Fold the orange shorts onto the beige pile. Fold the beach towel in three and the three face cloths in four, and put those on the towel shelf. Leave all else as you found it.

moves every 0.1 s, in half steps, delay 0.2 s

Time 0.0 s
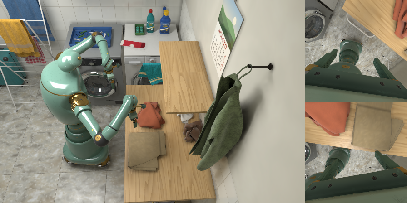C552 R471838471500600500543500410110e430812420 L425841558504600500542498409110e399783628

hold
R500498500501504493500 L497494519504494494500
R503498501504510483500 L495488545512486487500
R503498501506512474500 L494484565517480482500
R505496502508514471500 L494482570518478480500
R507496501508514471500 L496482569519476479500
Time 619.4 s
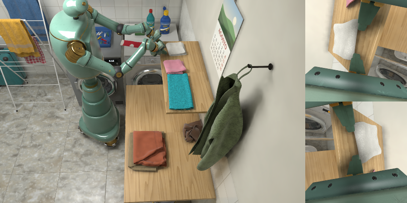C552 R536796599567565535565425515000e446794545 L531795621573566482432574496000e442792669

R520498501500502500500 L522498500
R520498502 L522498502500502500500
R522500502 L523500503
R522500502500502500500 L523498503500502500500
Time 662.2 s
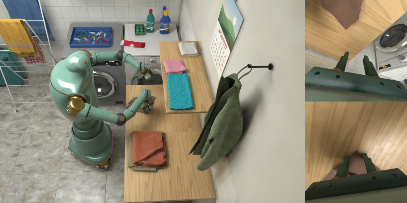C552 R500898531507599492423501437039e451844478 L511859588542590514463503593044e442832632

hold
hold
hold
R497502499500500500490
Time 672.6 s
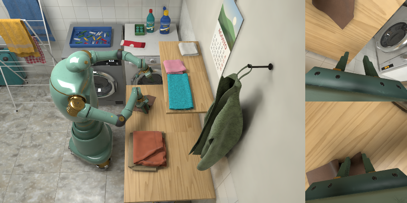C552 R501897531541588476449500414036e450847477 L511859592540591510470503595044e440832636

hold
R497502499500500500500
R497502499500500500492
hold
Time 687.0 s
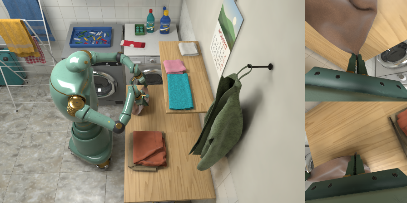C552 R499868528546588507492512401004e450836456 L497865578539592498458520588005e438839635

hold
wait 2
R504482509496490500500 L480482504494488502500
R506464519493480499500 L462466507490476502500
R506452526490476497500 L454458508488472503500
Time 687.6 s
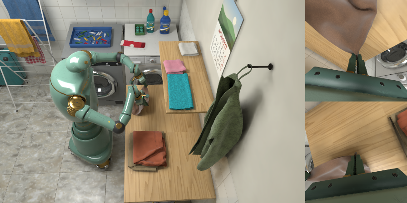C552 R499868528546588507492512401004e450836456 L498865578539592498458519588005e438839635

R505452524490474497500 L456456507489472505500
R507456523490474497500 L457456507489474505500
R507458523490476497500 L457458507489474505500
R505458524490476497500 L456456507489472505500
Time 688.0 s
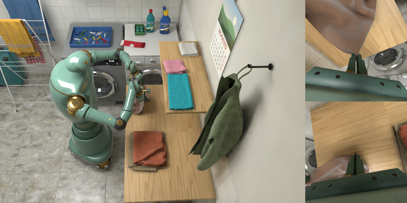C552 R500859532546588509508506400004e453830460 L489858580538593498442525577005e438832640

R505458522490476497500 L454454508489472505500
R507456521492476497500 L453454506487472505500
R505456524491476499500 L455456506487472505500
R504462526490474497500 L460462501489472505500
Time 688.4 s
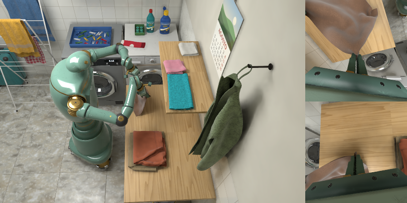C552 R502851537546588510525499403004e455825465 L479849581536593498428530562005e438821644

R504470526490474496500 L465468495489472505500e499460503
R502472527490474496500 L468472491491472504500
R502472527490476496500 L468472490491472504500
R501470530490476496500 L467470488491470504500
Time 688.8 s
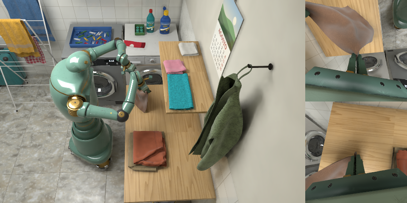C552 R503843543545588513544490411004e457819472 L470841581534594497415533541005e436809647

R501470528490476497500 L465472488489470505500
R501472528488474498500 L468472490489472505500
R501474530488474496500 L468472490491472504500
R501474530490474496500 L468472490491472504500
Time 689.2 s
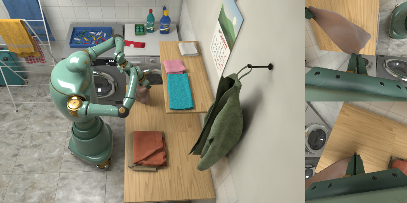C552 R503836548545588514559483421003e458815478 L462835578533594497408533520005e436798646

R501474528490476496500 L469474487491472504500
R497480529490476496500e499494535 L476480484490472502500
R497486529490476496500 L483486479490474502500
R497490529487476495500 L485488478492474501500
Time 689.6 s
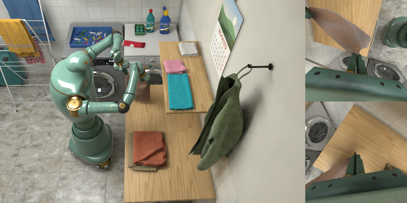C552 R503832554544588515572475435003e458812485 L455830575531595497405531498005e434789644

R496490532487476495500 L486488476492474501500
R496488532490476496500 L485490478492474501500
R497488529490476496500 L485490480492474501500e502478478
R497490529487476495500 L485490480492474501500
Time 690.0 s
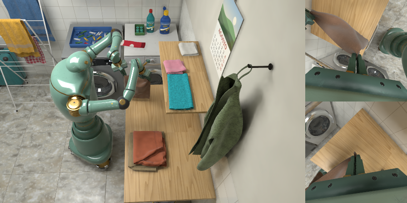C552 R503830560544588515580469449003e457811490 L453828571531595498407530480005e434784640

R496490528490478496500 L485490480492476501500
R496492517492486497500 L490494487494484502500
L496496495498494501500
hold
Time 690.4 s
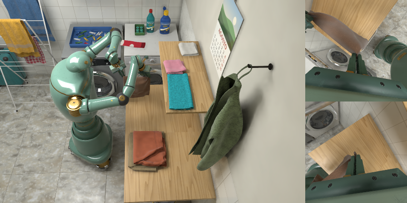C552 R502828567544588515587463467003e456809498 L449826566531595498413527459005e434778636

hold
hold
hold
hold
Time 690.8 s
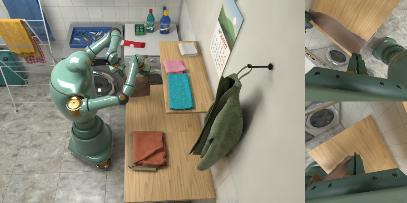C552 R502827567545588515587462468003e456809498 L449826565531595498413527458005e434778635

R500500500500498500500
hold
hold
hold
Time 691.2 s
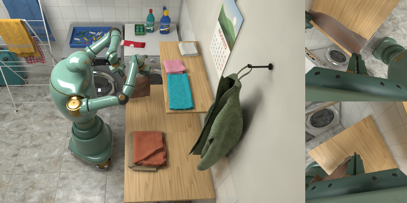C552 R502827567544588515587462468003e456809498 L449826565531595498413527458005e434778635

hold
hold
hold
hold
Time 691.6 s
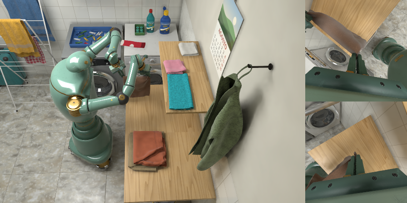C552 R502828567544588515587462469003e456809497 L449826565531595498413527458005e434778636

hold
hold
hold
hold
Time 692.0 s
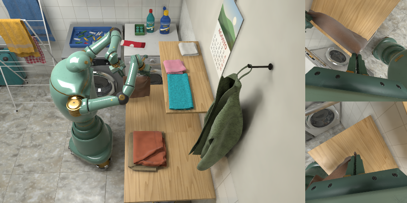C552 R502828567544588515587462469003e456809497 L449826565531595498413527458005e434778636

hold
hold
hold
R500506500505508502500 L499508498496490500500
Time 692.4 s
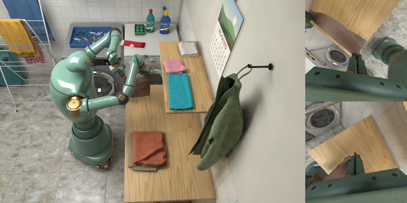C552 R502828567544588515587462469003e456809497 L449826565531595498413527458005e434778636

R503516501510514504500 L501516497494480500500
R504522498512518504500 L504520498494474500500
R506522498512518504500 L504520500491474499500
R504520498512518504500 L504520498491476499500
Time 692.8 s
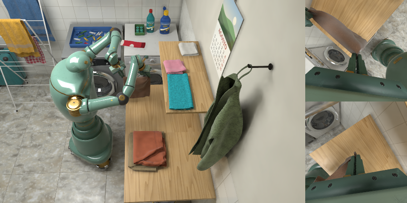C552 R502829567544588516586465463003e456810497 L449828565531595498416526452005e434778635

R504520500513518505500 L502522499491476499500
R504520500513518505500 L504520498493476499500
R505520496513518505500 L503518497494476500500
R502522488510514503500 L503520486494482500500
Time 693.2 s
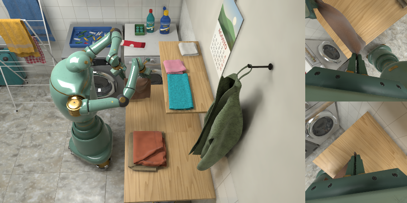C552 R504835567543588519580472447003e456814495 L450833564532595498429523434005e435779635

R500524478505508502500 L501524476496490500500e519516479
R502526473503506501500 L502528473497494499500
R504528472503506501500 L502528473498496501500
R504528472503506501500 L504528472498494501500
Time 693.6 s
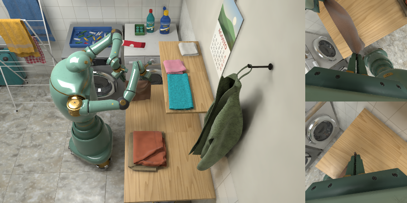C552 R504839564542588520576477439003e457819490 L451838561532595498437520425005e438782631

R505526470503506501500 L505526470497494499500
R503526464 L503528464
R502530458 L501530461499500498500
R503532454e496536463 L501530456498500496500
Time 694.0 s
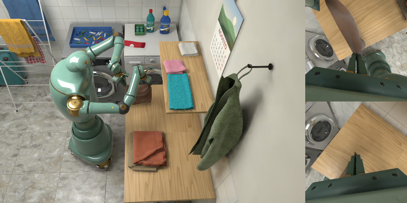C552 R506845558543588520574479436003e457824484 L453844554532595499440519423005e442784624

R503534454e495532461 L500530457500500496500
R501532456e492528460 L500532457500500496500
R500530457 L499530455
R500528457 L499528455498500496500
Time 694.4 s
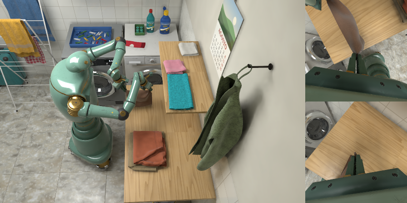C552 R506853549543588520574479436003e455831475 L453851545534594499440521423005e446787614

R500528457503500501500 L499528455
R500528457 L499528455498500496500
R500526457503500503500 L501528454
R501526456 L501526456500500496500e507528454
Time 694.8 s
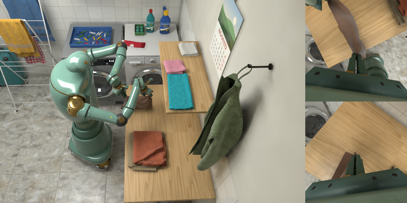C552 R506859539542588521574480436003e453836466 L453858536536593499441522422005e448791603

R501528456503500501500 L500524459e504524457
R501528456503500501500 L500524459498500496500
R499524455503500501500 L501524456498500494500
R501526454503500501500 L501526454500502494500
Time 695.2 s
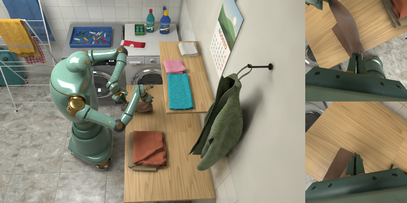C552 R507865530541588523574482436003e449840458 L454863526538592499442524422005e449795593

R502526458503500501500 L502524458
R502516473 L500516474499500498500
R498504490 L499504492
R498498501 L498498501499500498500
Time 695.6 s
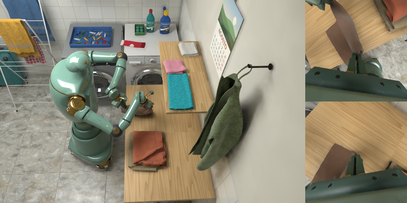C552 R507870522541588524575483436003e446843452 L455868518541591499442525423005e449799586

hold
hold
hold
hold
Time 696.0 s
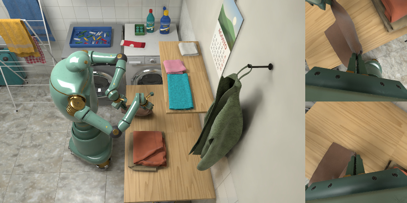C552 R507871520541588524575483436003e445843451 L455869517542591499442526423005e448799584

R501498502
hold
hold
hold
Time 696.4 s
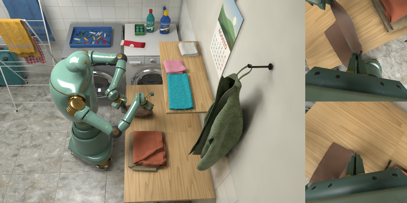C552 R508871521540588524575483436003e445843451 L455869517542591499442526423005e448799585

R492500512500498500500 L491502504503498503500
R486502523 L484506509506494504500
R484504528497496499500 L480506510506494504500
R485506526497496499500 L479508513507494506500
R488514533497494499500 L485516521503494507500
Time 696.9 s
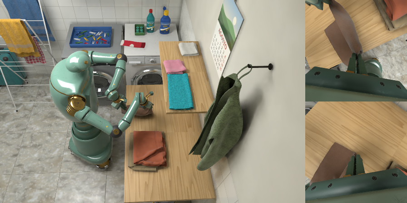C552 R506871523540588525575483436003e446844452 L453870518540591502443526422005e448799584

R491520541497492499500 L491522530500496504500
R492524544497492497500 L492526534498496505500
R490526545497492497500 L492526534498496505500
R491530542 L490528534498496505500e509524533
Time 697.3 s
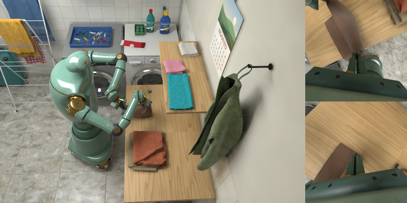C552 R503874531540588524578481441003e447846458 L450874523537593505445526420005e449800587

R493532540503498501500 L491530536
R493534540505498502500 L494532537500500504500
R493534540505498502500 L492532534498500505500
R494534533505498502500 L492532529498500505500
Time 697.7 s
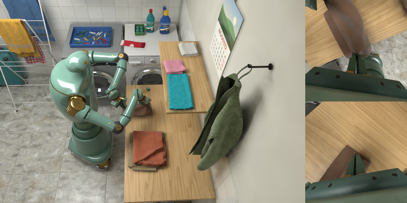C552 R502880539539589525580480443003e447849463 L449879529534594504446523419005e450803592

R494528528 L494530526500500504500
R495528524504498500500 L494528526500500506500
R495526524505498502500 L493526525
R495522519 L495520519500500504500
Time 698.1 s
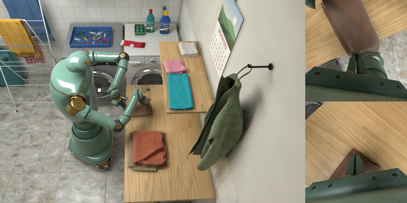C552 R501887546538588528581483444003e446852468 L447886536531595503445521419005e451808598

R497516514503500501500 L496514512
R498514512503500501500 L496512510499500503500
R497512510 L495512509499500503500
R499508507 L498508505
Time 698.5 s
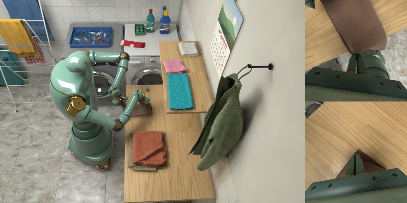C552 R500892550536588530582485444003e445855471 L447891540528596503445519419005e451812603

R501502502
hold
L498498501
hold
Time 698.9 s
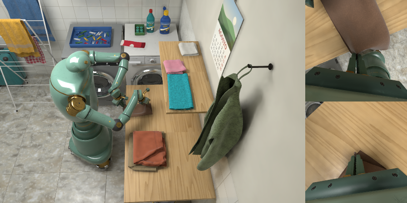C552 R499894552536588531582486444003e444856472 L446892541527596503444518419005e451813604

R500500500 L498500501
R502504499 L499502503
R503506501501500502519 L498504505500500500517
R501502502
R499492503500500500521 L498494501500500500511
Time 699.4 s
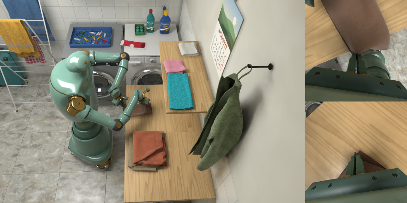C552 R500895551536588531582486444003e444856472 L446893542527596503444518419005e451813604

R497478499499500498500 L499482498499500498500
R499468498499500498509 L499472498500500496509
R499466498497500499500 L501468497502498495500
R496466495496498495504 L503468501503504492504e500478500
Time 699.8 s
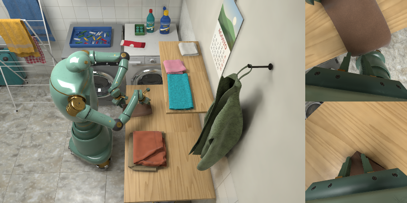C552 R500893552536588531582486444031e445855472 L446892542527596503444518419031e451812605

R489468483492488486500 L506470515505516487500
R483470468488482477504 L509470527508526482504
R480470463487478473500 L508470531509530479500
R480470463488478475504e487504451 L505472528507530480504
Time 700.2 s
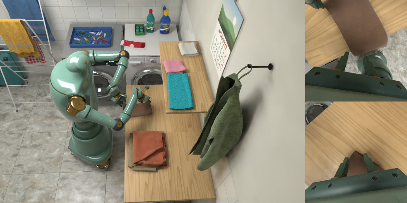C552 R499886550539587529583481447044e446852470 L447885543533594503442523422044e451807605

R480470463487478473500 L508470529509530479500
R479470465487478473504 L507470527509530479504
R479470465488478475500 L507470527509530479500
R483474470489482479500 L505476524508526482500
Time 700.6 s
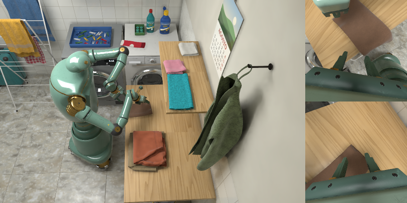C552 R496880541552581529584460463052e443853460 L449879550547588499431537438052e450802610

R491486484495490487500 L503486514
R498496494
L500500500500500500500
hold
